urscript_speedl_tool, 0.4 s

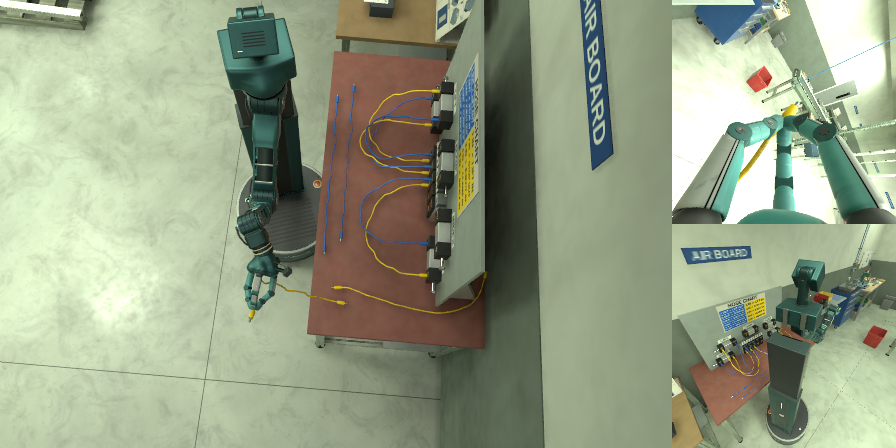R -198 1587 251, -22 28 -93, -88 -48 6, 0, tips 0 -9 154, 6 3 153, -9 5 154. Base. Camera 2122, 3 95 30, 100 -3 0

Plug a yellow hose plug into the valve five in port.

speedl(in_tool([0.109, -0.052, -0.047, 0.12, 0.29, -0.06]), a=5)
rq_move(255)
set_thumb([0.000, 0.000, 0.000])
set_index([0.000, 0.000, 0.000])
set_middle([0.000, 0.000, 0.000])
set_base([0.000, 0.000, 0.000])
